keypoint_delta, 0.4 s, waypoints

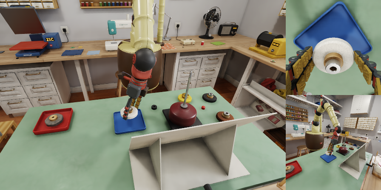R -60 470 544, -24 97 10, -40 0 -92, 81. Base. Camera 547, 0 57 82, 100 0 0

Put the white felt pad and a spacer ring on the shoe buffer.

R596373520458501478532501478 B500500500
